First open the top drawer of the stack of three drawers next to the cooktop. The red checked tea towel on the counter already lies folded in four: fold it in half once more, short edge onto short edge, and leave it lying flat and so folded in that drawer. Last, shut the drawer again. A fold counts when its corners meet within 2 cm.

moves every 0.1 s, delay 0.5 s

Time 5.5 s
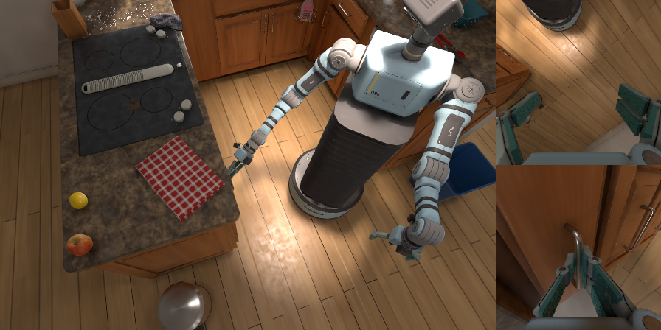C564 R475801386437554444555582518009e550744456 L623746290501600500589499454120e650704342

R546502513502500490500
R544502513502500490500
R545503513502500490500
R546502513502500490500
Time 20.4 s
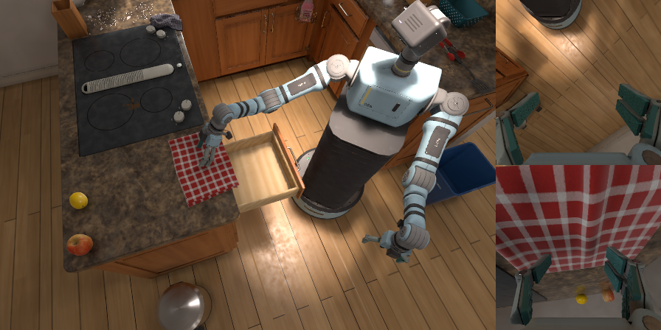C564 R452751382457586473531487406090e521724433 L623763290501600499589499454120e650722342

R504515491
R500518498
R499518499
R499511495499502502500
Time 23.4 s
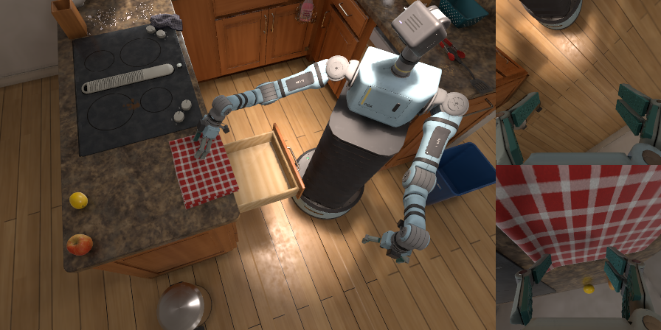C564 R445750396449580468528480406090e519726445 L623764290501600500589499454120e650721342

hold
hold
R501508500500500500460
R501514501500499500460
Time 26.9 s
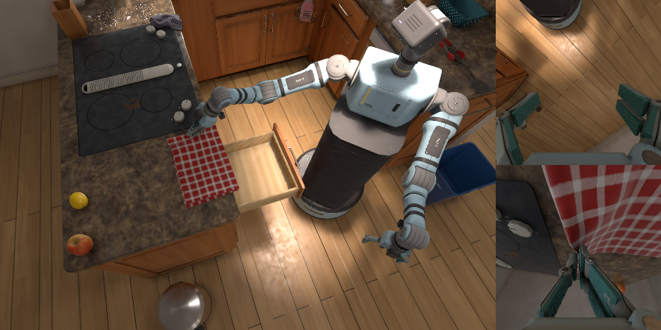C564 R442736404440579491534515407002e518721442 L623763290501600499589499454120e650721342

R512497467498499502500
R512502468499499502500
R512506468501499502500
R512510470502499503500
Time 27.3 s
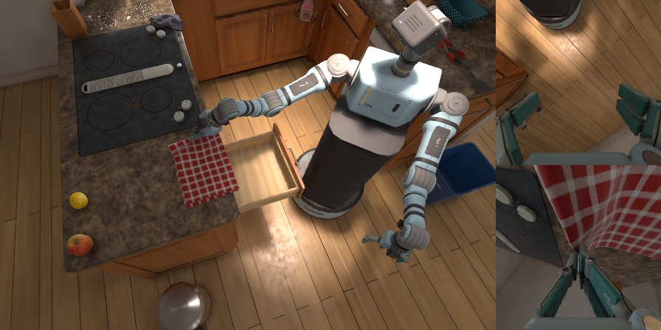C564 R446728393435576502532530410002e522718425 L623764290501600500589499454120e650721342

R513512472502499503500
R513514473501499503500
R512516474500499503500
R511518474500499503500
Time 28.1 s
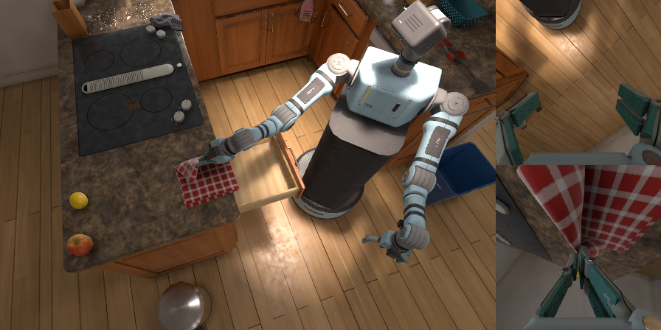C564 R457734365430572502531533411002e534717404 L623764290501600500589499454120e650721342

R506515483497499501500
R505514485496499500500
R506515485496499499500
R506515485495499499500
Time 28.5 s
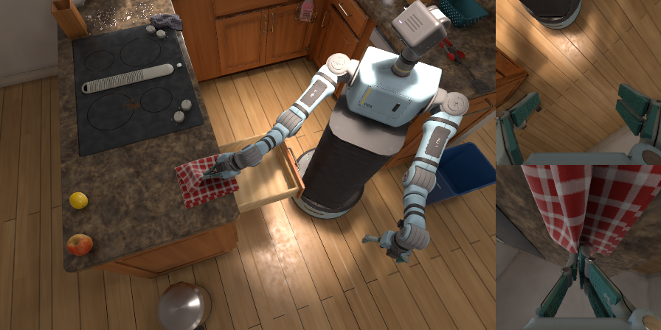C564 R460741356428569501531534411002e538718400 L623764290501600500589499454120e650721342

R505513487
R503507492497500499500
R501502497
hold
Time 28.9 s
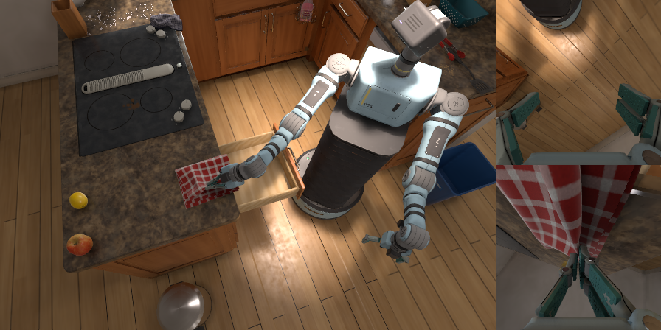C564 R463748349426568497532531410002e542717397 L623763290501600500589499454120e650721342

hold
hold
R500500499498500502500
R499501497496501504500
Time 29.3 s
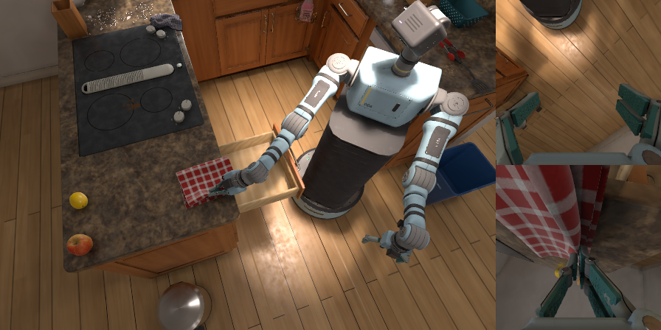C564 R465753344427568494532526409002e543714395 L623764290501600500589499454120e650721342

R499501497496501504500
R499500497496501503500
R499500498
R499500499499500501500
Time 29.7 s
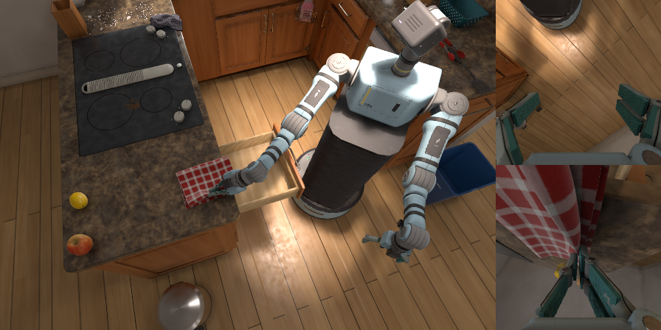C564 R465753344427568494532526409002e543714395 L623763290501600500589499454120e650721342

R500500500
hold
hold
R500499500500500500533
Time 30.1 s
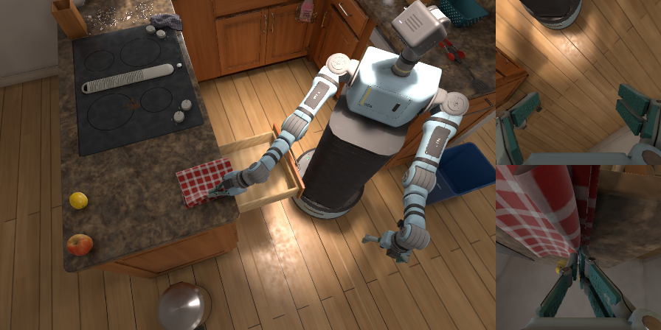C564 R464753343424564491530522407002e544718396 L623764290501600500589499454120e650721342

hold
hold
hold
hold
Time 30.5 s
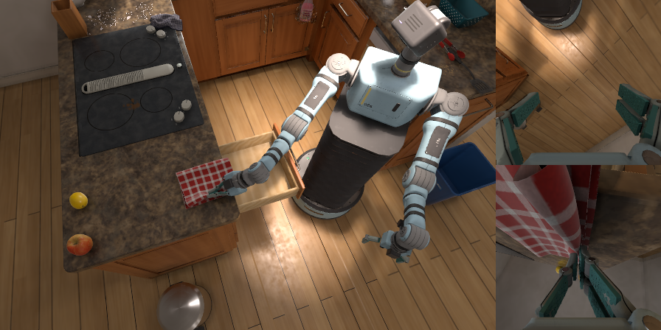C564 R464753343424564490530522407002e544719396 L623764290501600500589499454120e650721342

hold
hold
hold
hold
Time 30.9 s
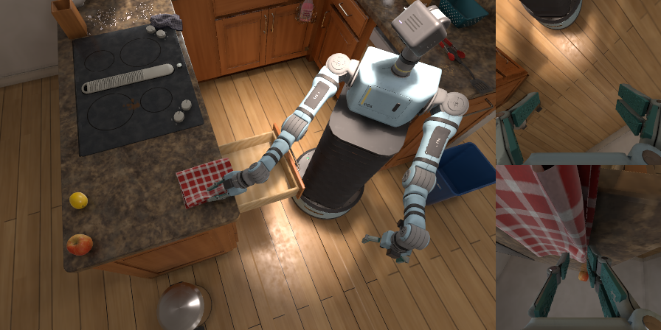C564 R464753343424564491530522407035e544719396 L623764290501600500589499454120e650721342

R500497500e500495500 L500496500e500496500
R500490500e500489500 L500490500e500490500
R500482501e500483500 L500482500e500483500
R501476501e500479500 L501476501e500478500
R501472501e500476500 L501472501e500475500
R501475501e500476500 L500475501e500476500
R500477500e500477500 L500477500e500476500
R500478500e500477500 L500478500e500477500
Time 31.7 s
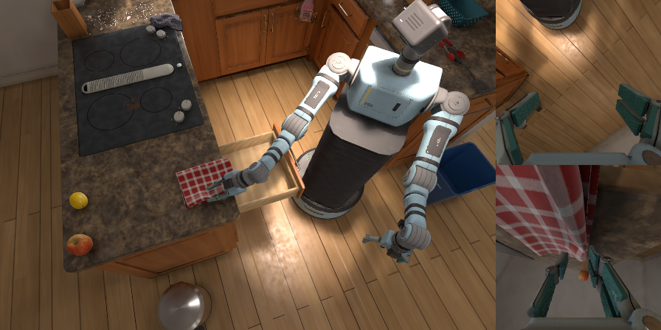C564 R464751343424564491530522407035e544717396 L623762290501600500589499454120e650720342

R500478500e500477500 L500478500e500478500
R500478500e500477500 L500478500e500478500
R500478501e500479500 L500479500e500479500
R500481501e500480500 L500481500e500480500
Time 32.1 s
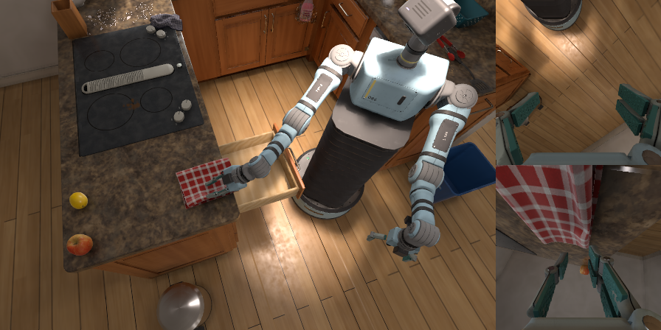C564 R464740343424564491530522407035e544707396 L623751290501600499589499454120e650710342

R500489500e500482500 L500488501e501485501
hold
L500500500
hold
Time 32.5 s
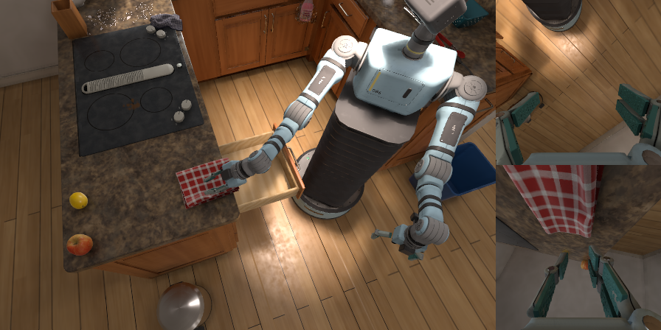C564 R464731343424564491530522407035e544698396 L623741290501600500589499454120e650700342

hold
hold
R505502503504497502500
R510506506508494505500
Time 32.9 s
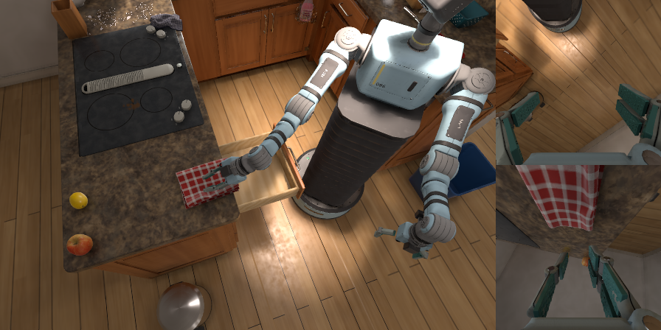C564 R464725343424564490530522407035e544690396 L623736291501600500589499454120e650693342

R514509509512493507500
R515511510514492508500
R518511511514491509500
R519510513514490509500
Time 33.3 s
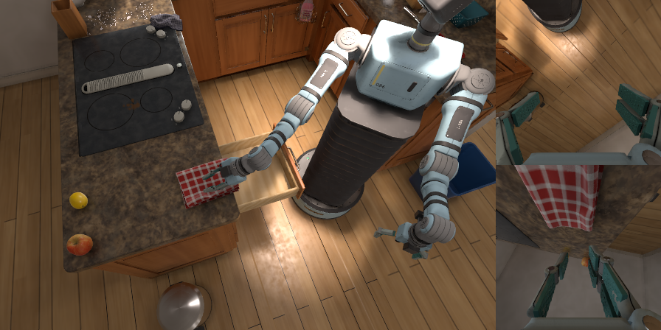C564 R464726343424564491530522407035e544691396 L623736290501600500589499454120e650694342

R520510514514490509500
R521511514514490509500
R522511516514491509500
R521510516514491509500
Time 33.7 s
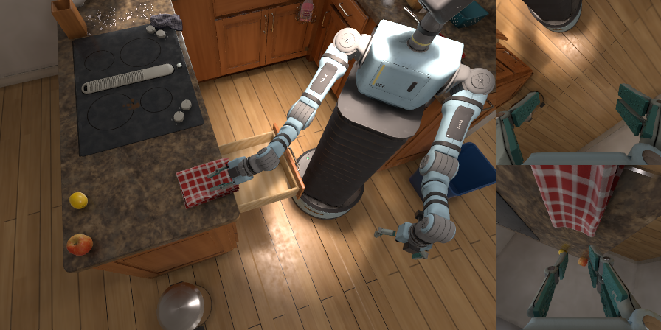C564 R469729346419559492537538415035e548705400 L623736290501600500589499454120e650694342

R521511516515490508500
R521513516515490508500
R520514516514490508500
R519515517514490508500
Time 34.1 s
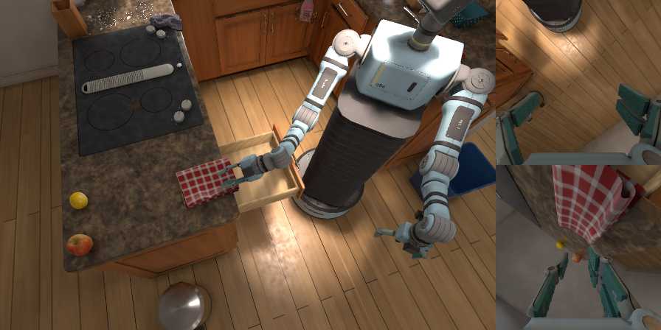C564 R478733351414550489543558431035e556720407 L623736290501600500589499454120e650694342

R518517517514490508500
R515518516514490508500
R512519516514490507500
R511521516514489507500
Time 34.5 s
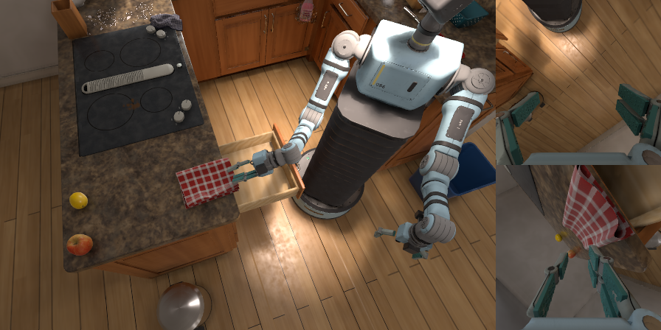C564 R487738358411542485544576451035e565731417 L623736290501600500589499454120e650694342

R509523516514489507500
R508524516514489506500
R507521514512491505500
R505516510509493504500
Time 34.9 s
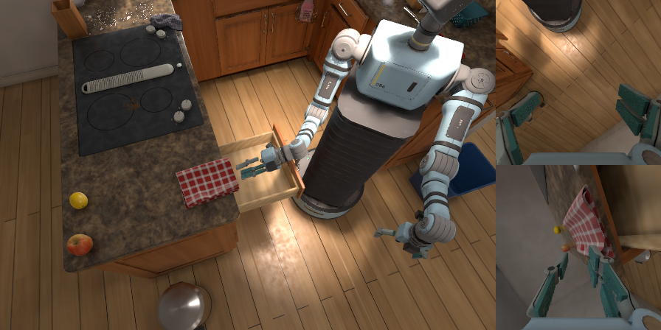C564 R494744364409536479540588474035e573739428 L623736290501600500589499454120e650694342

R503510506505496502500
hold
R500501500500500500500
hold
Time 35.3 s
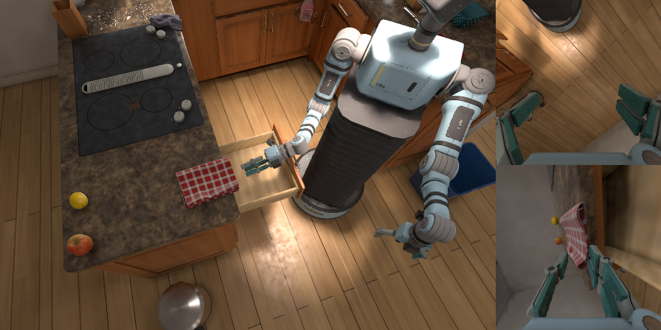C564 R498754371410532471534594500035e578743441 L623736290501600500589499454120e650694342

hold
R497503499500500500540
R493506498500500500540
R491507498500500500540
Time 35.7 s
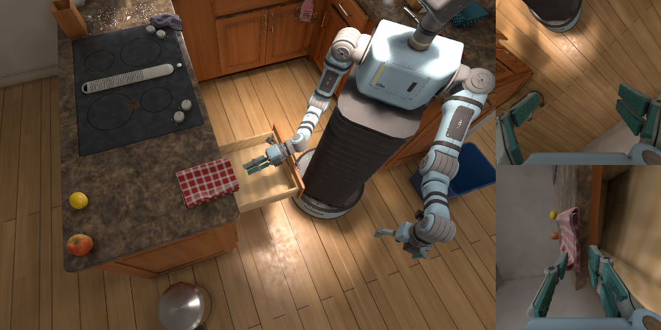C564 R500758374411531467530595510035e579743446 L623736290501600500589499454120e650694342

R489505497500500500531
R485504495
R482503494
R481501494
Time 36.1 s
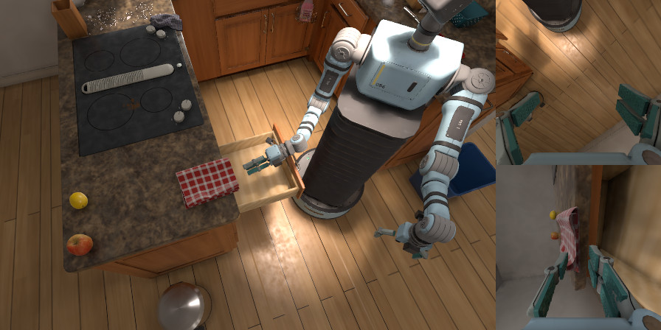C564 R499759374411531467529595510037e578743446 L623736290501600500589499454120e650694342

R481500494
R482498494
R484496495
R487494496
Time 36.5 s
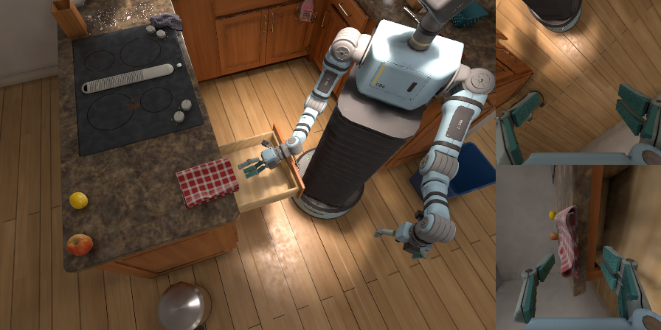C564 R494762372410531467529595510080e574742444 L623736290501600500589499454120e650694342

R490492497
R495494498
hold
hold
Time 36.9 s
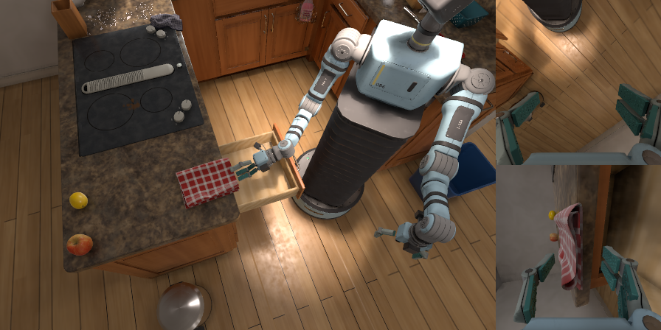C564 R486762369410531468529595509080e567740440 L623736290501600500589499454120e650694342

R500500500500500500460
R500500500500500500460
R500499500500500500460
R500499500500500500460
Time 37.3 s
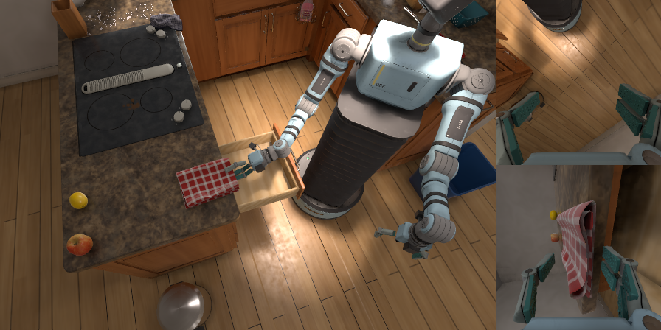C564 R481759368411531467529595510080e563739438 L623736290501600500589499454120e650694342

R500500500500500500460
R500500500500500500460
hold
hold
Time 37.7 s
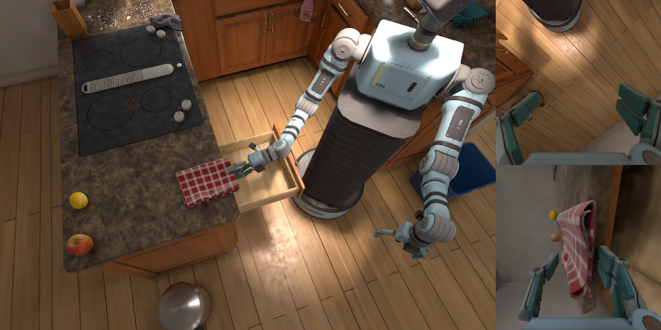C564 R481759368411531467529595510058e563739438 L623736290501600500589499454120e650694342

hold
hold
hold
hold
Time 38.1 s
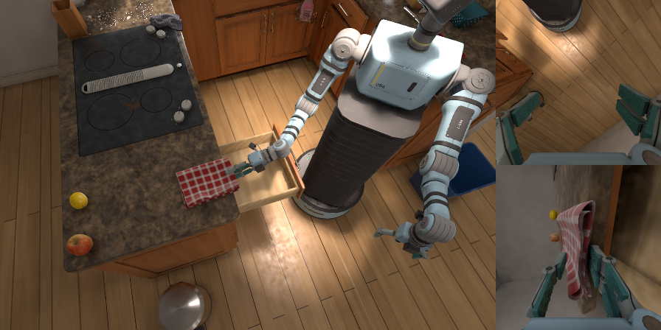C564 R481759368411531467529595510040e563739438 L623736290501600500589499454120e650694342

R507487503501499497500
R514474505502498494500
R520467508503498493500
R524468510503497493500
R530477511504493493500
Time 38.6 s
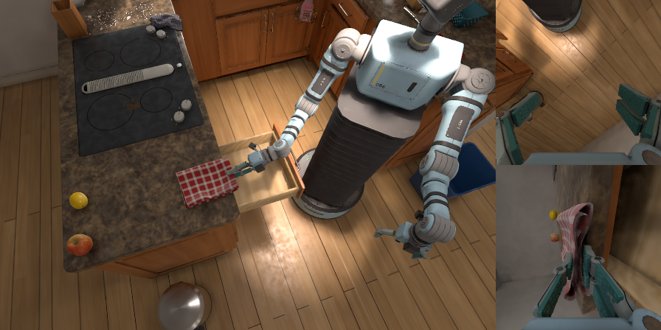C564 R481759368411531467529595510016e563739438 L623736290501600500589499454120e650694342

R534486512504489493500
R539497514504486494500
R543505515504484494500
R542508515504483494500
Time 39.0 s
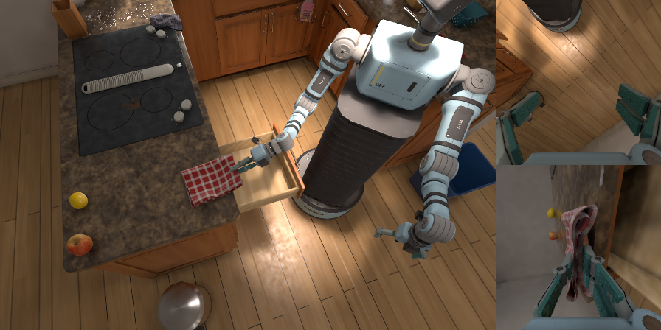C564 R487751370414538466536592513016e563739442 L623736290501600500589499454120e650694342

R540509513504482494500
R529509508504482495500
R519508504504481495500
R512507500505481495500
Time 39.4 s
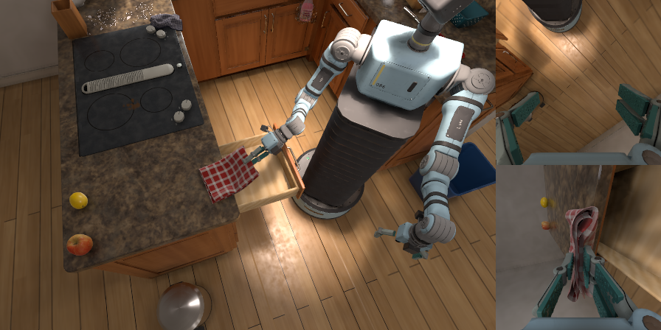C564 R501744375424549457542587524015e565741451 L623736290501600500589499454120e650694342

R507507498505482496500
R504506496505481497500
R502506495505481497500
R500506495504481496500
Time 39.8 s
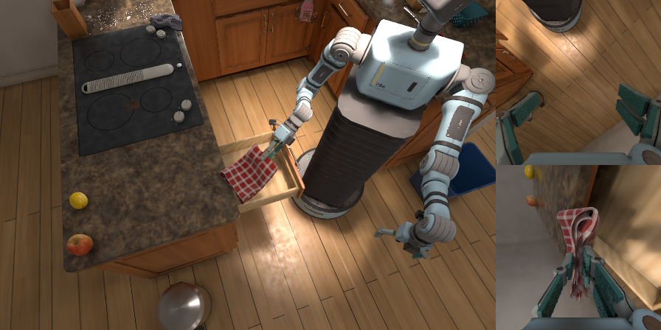C564 R517747380439556444541583539015e567740466 L623736291501600500589499454120e650694342

R498506495504482497500
R498505495504482497500
R498504495504481498500
R498504495502481498500
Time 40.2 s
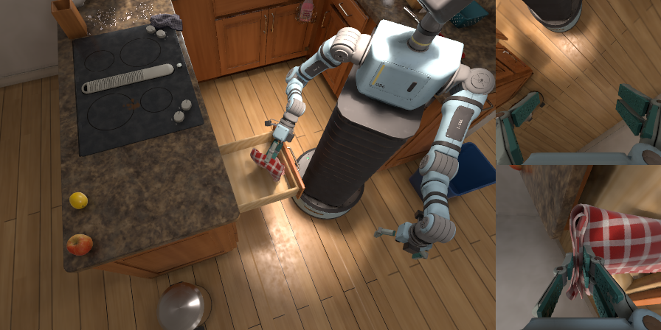C564 R520751380459563435532577555015e554732474 L623736290501600500589499454120e650694342

R497503496501481499500
R496503496500482500500
R497503496500482500500
R497502495500482500500
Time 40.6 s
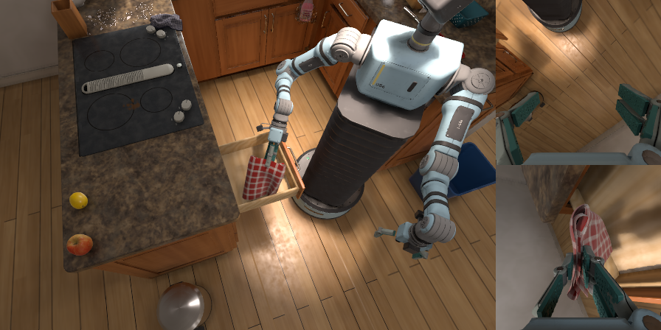C564 R520754377479569431519572567015e543724475 L623736290501600500589499454120e650694342

R496502496500482500500
R497502496500484501500
R498502497500488501500
R499501498500493501500
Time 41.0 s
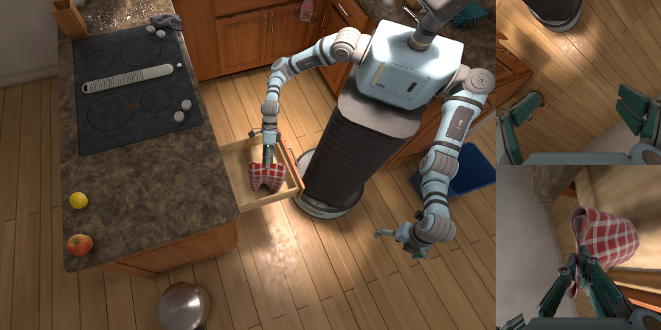C564 R519755375499571430502570571006e537720473 L623736290501600500589499454120e650694342

hold
hold
hold
hold
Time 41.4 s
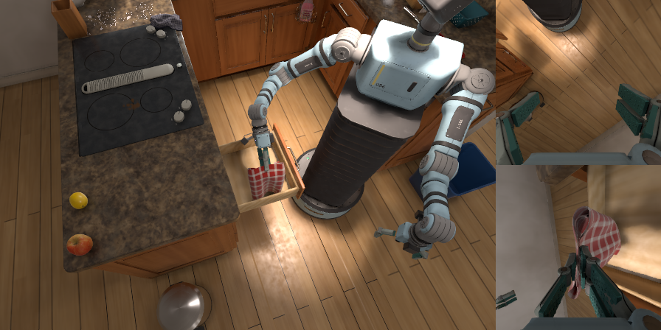C564 R518757373518571432484570569005e535721466 L623736290501600499589499454120e650694342

hold
hold
hold
hold
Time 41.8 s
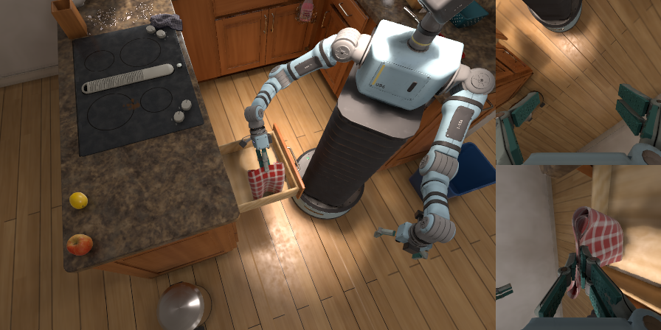C564 R517757372522571433479570568005e535721464 L623736290501600500589499454120e650694342

hold
hold
hold
hold
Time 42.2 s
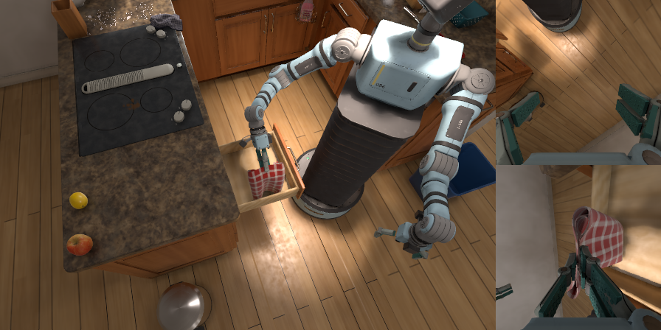C564 R517757373522571433479570568005e535721464 L623736290501600500589499454120e650694342

hold
R500512503501500500500
R499525506503500501500
R497530510505500502500
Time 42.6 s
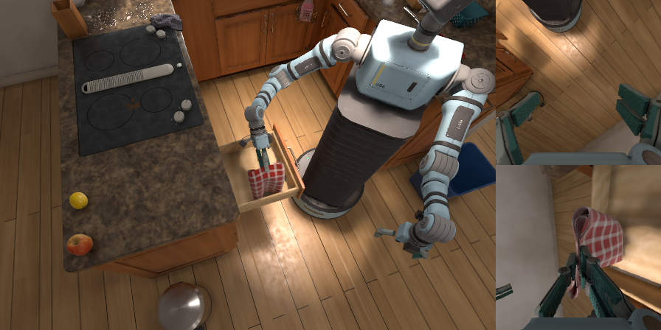C564 R517757373522571433479570568005e535721464 L623736290501600500589499454120e650694342

R495528515507500503500
R493528521508500503500
R493527525509500503500
R492527528510500504500
